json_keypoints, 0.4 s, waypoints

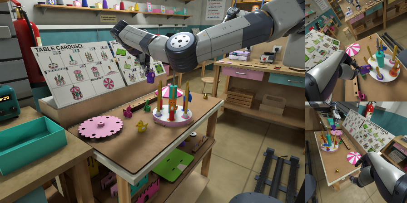R 652 -161 363, -33 20 -92, 51 86 1, 21, tips 15 22 124, 15 72 125, 6 43 74, -10 41 66, -21 39 59. L 557 445 259, -15 -14 -98, -49 87 -5, 0, tips 16 -40 125, 18 -53 126, 7 -45 62, -10 -43 56, -22 -42 51. Base. Camera -210 884 471, 78 -48 -39, -52 -85 0
{"right": {"points": [690.9, -185.3, 473.5, 641.4, -178.7, 362.4, 662.3, -143.1, 362.9], "thumb": [15.3, 21.6, 124.2], "index": [15.4, 72.1, 125.3], "middle": [5.9, 43.5, 74.0], "ring": [-10.1, 40.7, 65.9], "little": [-21.1, 39.0, 59.3]}, "left": {"points": [575.0, 462.3, 376.4, 551.7, 454.1, 258.5, 561.5, 436.7, 259.5], "thumb": [15.6, -40.2, 124.5], "index": [17.7, -53.5, 126.3], "middle": [6.7, -45.0, 62.3], "ring": [-10.1, -43.3, 55.7], "little": [-22.0, -42.0, 50.8]}, "base": [0.0, 0.0, 0.000]}

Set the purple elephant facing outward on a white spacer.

{"right": {"points": [690.9, -185.5, 473.5, 641.5, -178.7, 362.4, 662.3, -143.2, 362.9], "thumb": [15.2, 21.2, 124.3], "index": [15.3, 71.9, 125.1], "middle": [5.7, 43.9, 73.8], "ring": [-10.2, 40.8, 65.6], "little": [-21.6, 39.1, 58.8]}, "left": {"points": [547.9, 431.4, 397.2, 521.7, 434.2, 279.7, 522.8, 414.2, 280.7], "thumb": [21.0, -55.8, 118.9], "index": [19.8, -37.4, 119.3], "middle": [6.7, -44.6, 62.6], "ring": [-10.4, -42.7, 55.8], "little": [-21.4, -41.5, 51.2]}, "base": [0.0, -0.1, 0.000]}
